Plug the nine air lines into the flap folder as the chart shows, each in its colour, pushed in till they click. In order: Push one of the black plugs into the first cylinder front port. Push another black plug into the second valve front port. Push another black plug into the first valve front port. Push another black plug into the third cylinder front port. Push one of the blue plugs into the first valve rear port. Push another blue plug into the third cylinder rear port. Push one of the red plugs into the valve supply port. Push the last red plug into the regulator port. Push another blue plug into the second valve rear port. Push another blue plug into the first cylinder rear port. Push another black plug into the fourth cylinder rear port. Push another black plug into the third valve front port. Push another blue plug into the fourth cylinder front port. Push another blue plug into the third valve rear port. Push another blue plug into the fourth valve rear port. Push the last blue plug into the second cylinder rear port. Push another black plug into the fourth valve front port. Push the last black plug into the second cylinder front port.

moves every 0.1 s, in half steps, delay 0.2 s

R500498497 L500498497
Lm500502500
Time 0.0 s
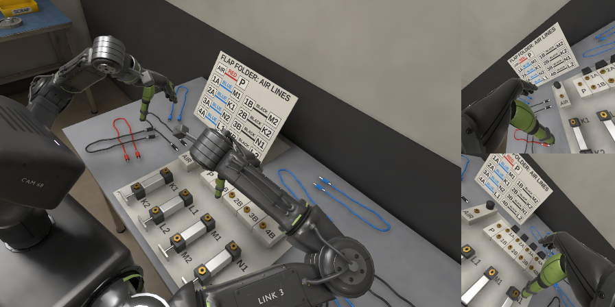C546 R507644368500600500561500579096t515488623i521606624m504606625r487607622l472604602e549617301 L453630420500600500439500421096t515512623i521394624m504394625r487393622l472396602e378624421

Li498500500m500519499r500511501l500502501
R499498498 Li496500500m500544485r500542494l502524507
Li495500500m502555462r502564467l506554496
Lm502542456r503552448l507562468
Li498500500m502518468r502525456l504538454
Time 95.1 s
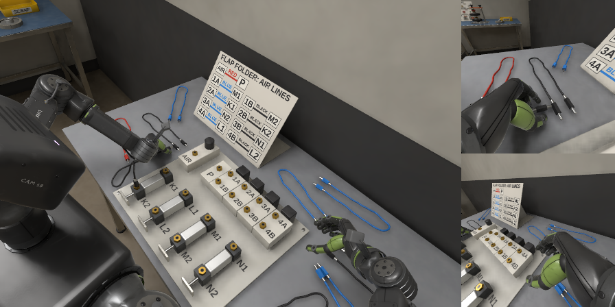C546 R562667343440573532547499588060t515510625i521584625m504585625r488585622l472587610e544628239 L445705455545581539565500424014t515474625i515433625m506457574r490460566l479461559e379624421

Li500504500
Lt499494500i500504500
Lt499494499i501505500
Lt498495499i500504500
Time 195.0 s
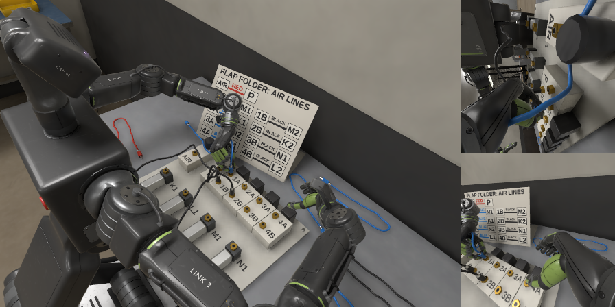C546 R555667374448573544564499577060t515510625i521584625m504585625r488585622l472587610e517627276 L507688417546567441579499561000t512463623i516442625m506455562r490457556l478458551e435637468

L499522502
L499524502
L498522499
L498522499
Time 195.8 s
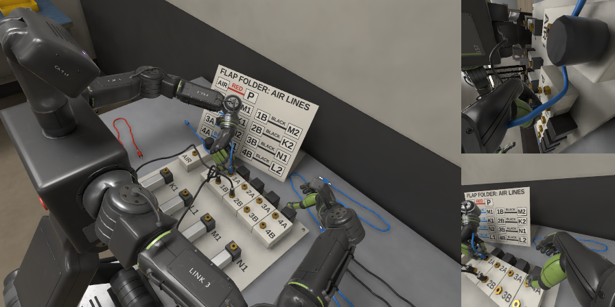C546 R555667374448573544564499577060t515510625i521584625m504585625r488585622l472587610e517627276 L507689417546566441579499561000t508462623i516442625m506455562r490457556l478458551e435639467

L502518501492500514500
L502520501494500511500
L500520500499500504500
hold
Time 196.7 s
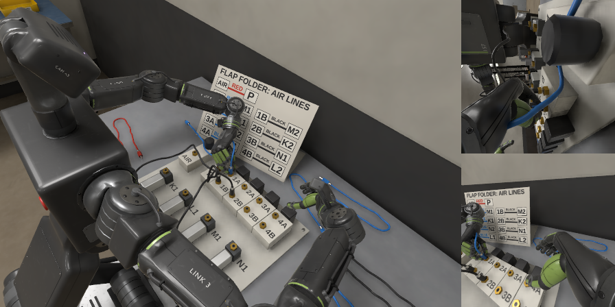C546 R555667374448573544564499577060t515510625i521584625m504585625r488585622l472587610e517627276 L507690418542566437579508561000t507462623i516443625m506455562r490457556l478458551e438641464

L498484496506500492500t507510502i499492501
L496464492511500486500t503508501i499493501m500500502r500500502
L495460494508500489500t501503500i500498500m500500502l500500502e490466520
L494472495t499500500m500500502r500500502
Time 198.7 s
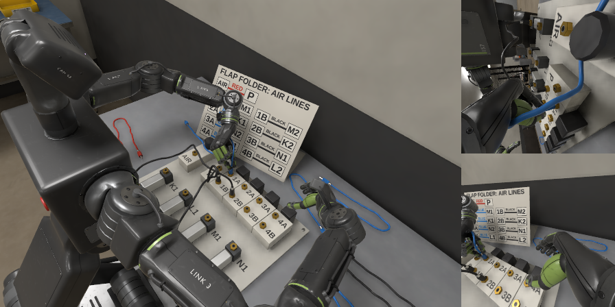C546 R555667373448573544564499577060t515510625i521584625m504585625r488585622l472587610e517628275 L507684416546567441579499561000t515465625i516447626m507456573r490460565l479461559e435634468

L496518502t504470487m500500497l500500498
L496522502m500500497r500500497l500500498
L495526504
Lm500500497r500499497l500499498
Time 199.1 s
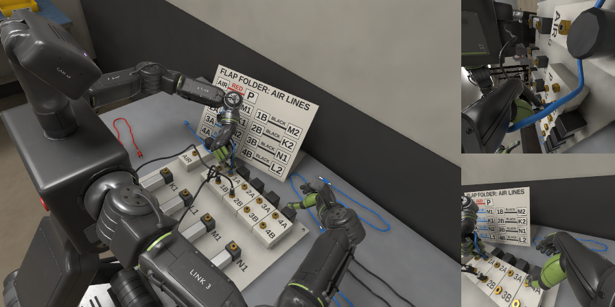C546 R555667373448573544564499577060t515510625i521584625m504585625r488585622l472587610e517628276 L508685416546566441579499561000t513462624i516448626m507456569r490460561l479461556e435635468

L495524506
Lm500500497r500499498l500499498
hold
hold
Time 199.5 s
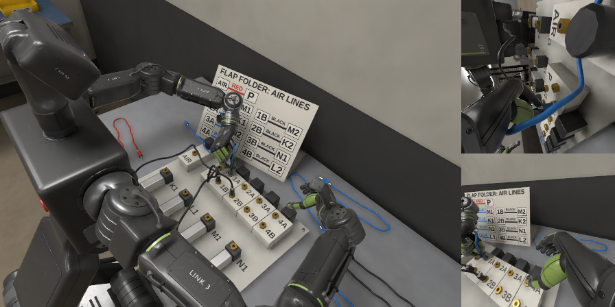C546 R555667373448573544564499577060t515510625i521584625m504585625r488585622l472587610e517628276 L508685415547565440579499561000t512462624i517448625m507456566r490459558l479460553e436636468

Lm500499498r500499498l500499499
hold
hold
hold
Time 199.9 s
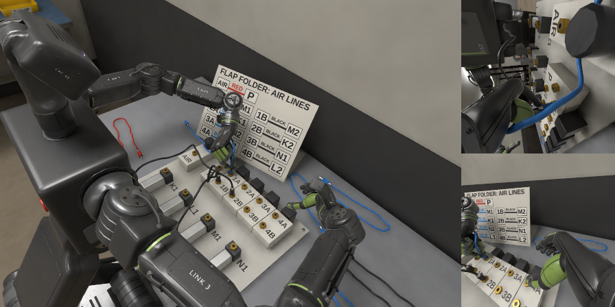C546 R555667373448573544564499577060t515510625i521584625m504585625r488585622l472587610e517628276 L508685415546565440579499561000t512462624i517448625m507456563r490459557l479459552e436636468

hold
hold
hold
hold
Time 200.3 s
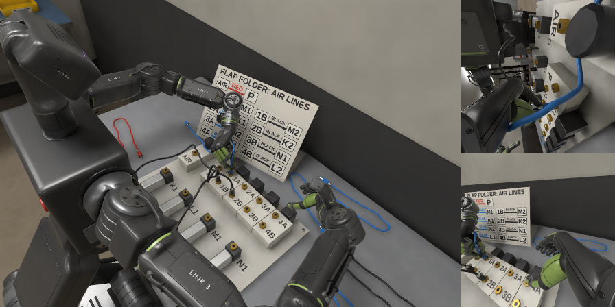C546 R555667373448573544564499577060t515510625i521584625m504585625r488585622l472587610e517628276 L508685415546565440579499561000t512462624i517448625m507455562r490458556l478458551e436636468

hold
hold
hold
hold
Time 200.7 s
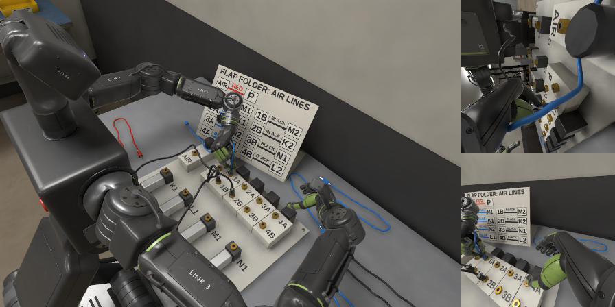C546 R555667373448573544564499577060t515510625i521584625m504585625r488585622l472587610e517628276 L508685415546565440579499561000t512462624i517448625m507455562r490458556l478458551e436636468

hold
hold
hold
hold
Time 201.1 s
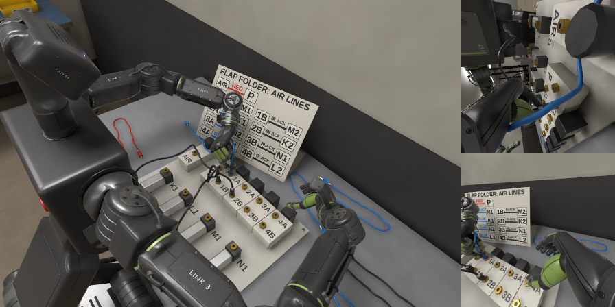C546 R555667373448573544564499577060t515510625i521584625m504585625r488585622l472587610e517628276 L508685415546565440579499561000t512462624i517448625m507455562r490458556l478458551e436636468

hold
hold
hold
hold
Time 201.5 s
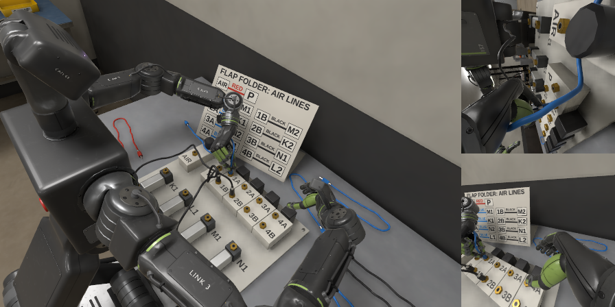C546 R555667373448573544564499577060t515510625i521584625m504585625r488585622l472587610e517628276 L508685415546565440579499561000t512462624i517448625m507455562r490458556l478458551e436636468

hold
hold
hold
hold
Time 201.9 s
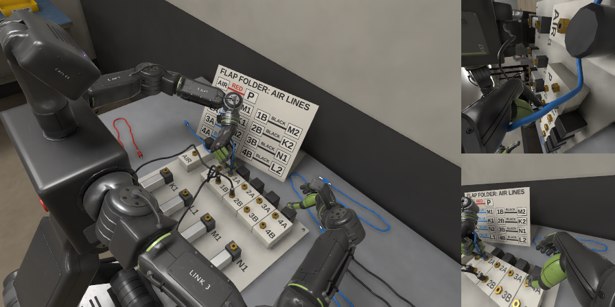C546 R555667373448573544564499577060t515510625i521584625m504585625r488585622l472587610e517628276 L508685415546565440579499561000t512462624i517448625m507455562r490458556l478458551e436636468

hold
hold
hold
hold
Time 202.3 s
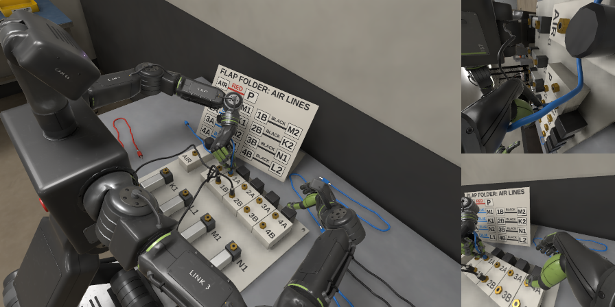C546 R555667373448573544564499577060t515510625i521584625m504585625r488585622l472587610e517628276 L508685415546565440579499561000t512462624i517448625m507455562r490458556l478458551e436636468

hold
hold
hold
hold
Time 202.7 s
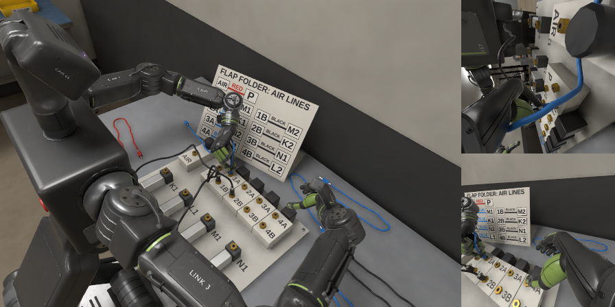C546 R555667373448573544564499577060t515510625i521584625m504585625r488585622l472587610e517628276 L508685415546565440579499561000t512462624i517448625m507455562r490458556l478458551e436636468

hold
hold
hold
L495518506
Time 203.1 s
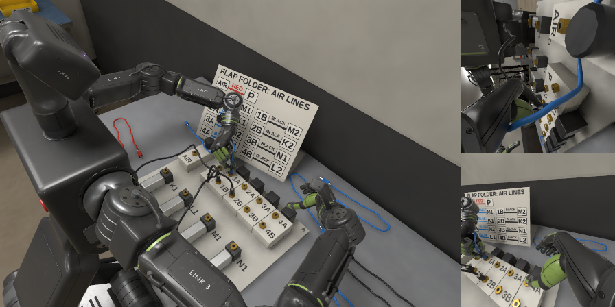C546 R555667373448573544564499577060t515510625i521584625m504585625r488585622l472587610e517628276 L508685415546565440579499561000t512462624i517448625m507455562r490458556l478458551e436636468

L495510506
L495504506
L495498506t505473488i505526487r500499500
L495498506t504481492i503517492m500501503r500500501l500501501
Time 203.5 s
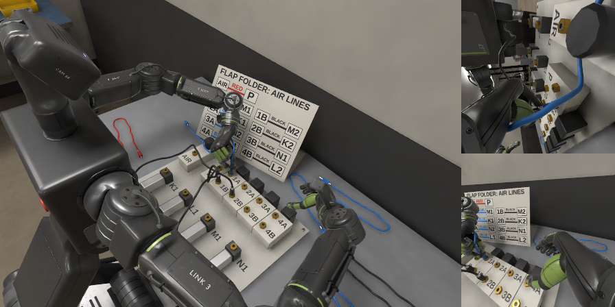C546 R555667373448573544564499577060t515510625i521584625m504585625r488585622l472587610e517628276 L508685415546566441579499561000t512462624i517449625m507455562r490458556l478458551e436636468

L496498505t503498498i500499499m500502507r500501505l501502503
L496498505t502510500i498486500m499500508r500503506l501502507
Lt501512500i498484500m499500509r500502508
Lt501512501i498485500m500500503r500501507
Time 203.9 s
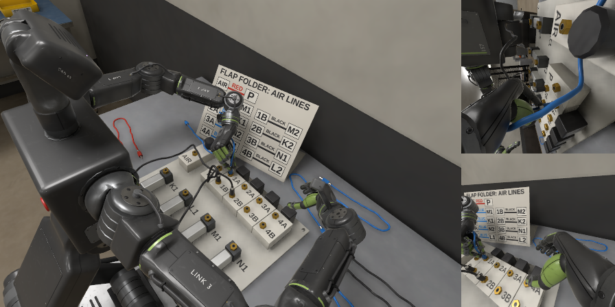C546 R555667374448573544564499577060t515510625i521584625m504585625r488585622l472587610e517628276 L508684416546566441579500561000t514462624i518447626m507456565r490458557l478459552e435635468

Lt500505501i499494500m500500502r500499506l500500502
Lt500501500i499500500m500500502
Lt500499500m500500502l500500501
Li500502500r499500501
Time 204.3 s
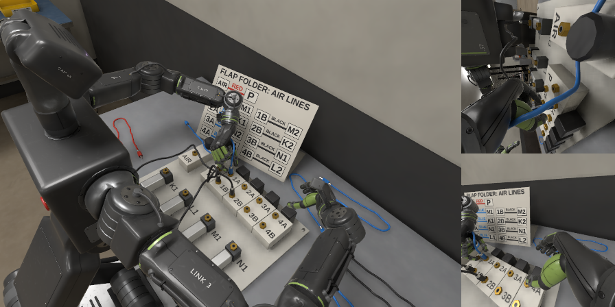C546 R555667374448573544564499577060t515510625i521584625m504585625r488585622l472587610e517628276 L508684417546567441579499561015t515474624i515431625m506456572r490460566l479461558e435635468

hold
hold
Lr500500499
hold
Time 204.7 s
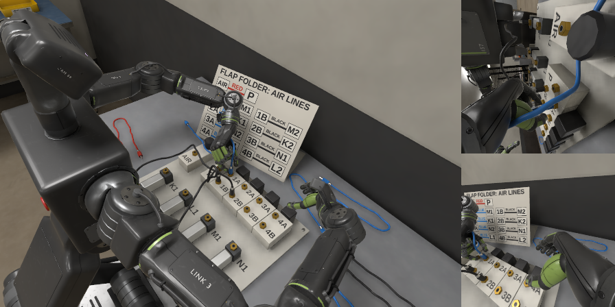C546 R555667374448573544564499577060t515510625i521584625m504585625r488585622l472587610e517628275 L508684416546567441579499561014t515473624i515433626m506456574r490460568l479461559e435635468

Rt500497500i499503500m500495498r500498500
Rt500491501i498510501m500481490r500484495l501493500 Lr500500499
Rt500484500i496516500m501463470r501462478l505468494
Rt500482498i495514499m502466456r502460459l507453472
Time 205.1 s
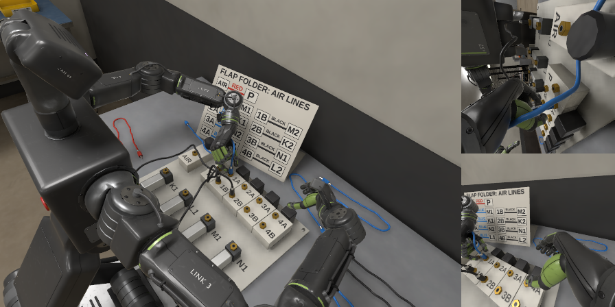C546 R555667374448573544564499577061t515508625i520586626m504581624r488584621l472587610e517628275 L508684416546567441579499561014t515473624i515433625m506456574r490460567l479461559e435635468

Ri496511497m502480461r503473456l505463456
Rt500493498i498505498r502491470l502485458 Lr500500499
Rl500499477
Rm500500498r500499494l501500494
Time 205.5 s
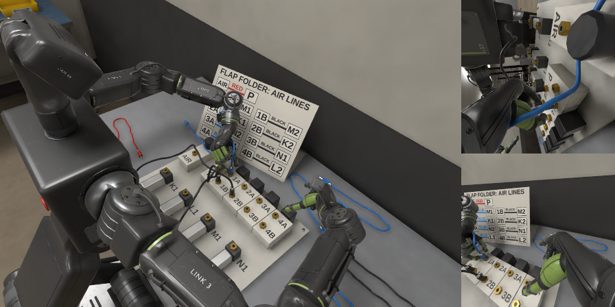C546 R555667374448573544564499577069t515490623i515603625m506544578r490540577l479538575e517628275 L508684416546567441579499561014t515473624i515433625m506456574r490460567l479461559e435635468

Rr500500495l500500497 Lr501500499
hold
R500504513499502504500t500505502i500498501r500501499l500500499 L492494507
R512518544498506516500r500501500l501500500 L481486521
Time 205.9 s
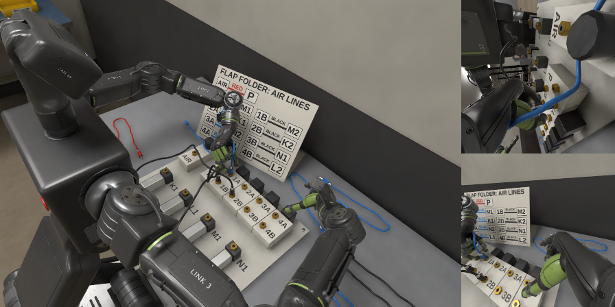C546 R555667374448573544564499577070t515488623i515603625m506544574r490539567l479539561e517628275 L508684416546567441579499561014t515473624i515433625m506456574r490460566l479461559e435635468

R519530570497510528500t500509501i500495500 L469478534r499500501
R522534580497512530500i500496500l500501500 L462472539
R521532579497514530500t500509500i500492500 L461466538
R520532576497514530500t500507501i500492501m500500499r500500499l500500499 L461462535t500499500
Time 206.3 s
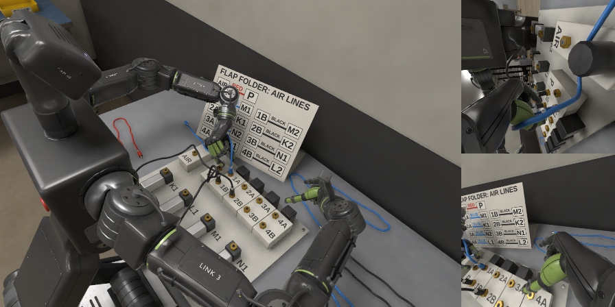C546 R559672386438564546568513573059t515497625i515597625m506544574r490540566l479539560e524634288 L502681422546567442579499561013t515473624i515433625m506456574r490460566l479461559e429633473

R521534574497514530500t500502500i500498500m499500500 L459460534
R523534575495512529500t500504500i500496500m500500501 L458460536
R522532577495512529500t500509499i500491499m500500501 L458462536
R521532579495514529500t500510500i500490500r500500501l500500501 L459464534
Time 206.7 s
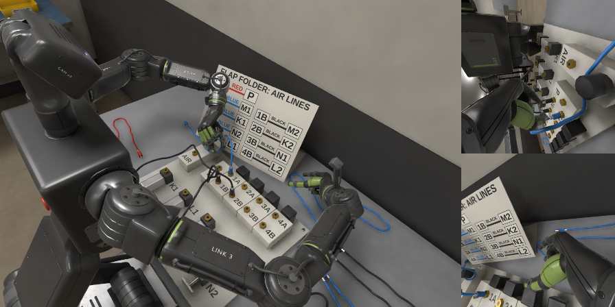C546 R563679401430551551569529566051t515502625i515592626m506544574r490540566l479539559e529640301 L495673429546567442579499561013t515472624i515433625m506456574r490460566l479461559e423629478

R517532571497512523500t500511500i500490500 L465470529
R507528553499506512500t500506500i500494500m500500499r499500500l500501500 L479482514t500501500
R501522538t500499500i500498500l500501500 L493494502
R499518532t500502500i500497500l500500499
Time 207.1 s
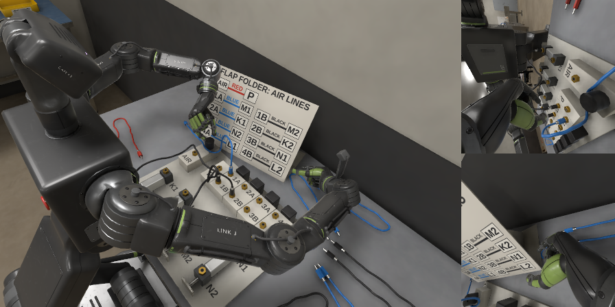C546 R568686417426538555567544560034t515513625i515580626m506544575r490540566l479539560e531646323 L488667436546567442579499561013t515472624i515433625m506456574r490460566l479461559e414626482

R493514530t500499500i500499500l500499500
R478506529t501511499i501488499m500500499r500500499l500500499
R468500526t500502500i500499500m500500501r501500500l501500500 L497498500
R463498525t500502500m500500501
